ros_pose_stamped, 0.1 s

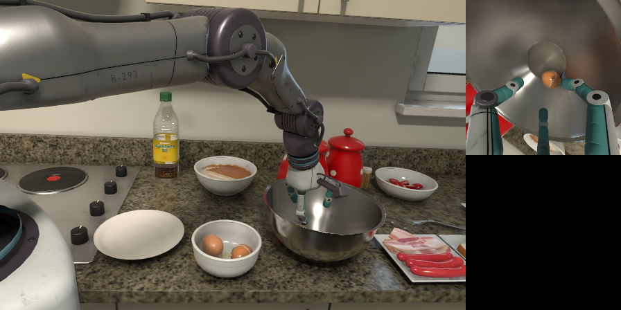R 641 -14 120, 38 -1 -93, -68 68 -28, 61, tips 0 -38 124, 31 18 123, -33 19 123. Camera 55 -292 458, 71 61 -35, 66 -75 6
pose: {position: {x: 0.6410, y: -0.0136, z: 0.1202}, orientation: {x: -0.392, y: 0.899, z: -0.082, w: 0.174}}
gripper: {position: 0.0611}
thumb: {thumb_x: 0.0000, thumb_y: -0.0382, thumb_z: 0.1235}
index: {index_x: 0.0311, index_y: 0.0179, index_z: 0.1228}
middle: {middle_x: -0.0327, middle_y: 0.0189, middle_z: 0.1233}

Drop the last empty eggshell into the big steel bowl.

pose: {position: {x: 0.6397, y: -0.0125, z: 0.1243}, orientation: {x: -0.392, y: 0.900, z: -0.082, w: 0.174}}
gripper: {position: 0.0620}
thumb: {thumb_x: 0.0000, thumb_y: -0.0386, thumb_z: 0.1235}
index: {index_x: 0.0318, index_y: 0.0186, index_z: 0.1229}
middle: {middle_x: -0.0329, middle_y: 0.0189, middle_z: 0.1233}
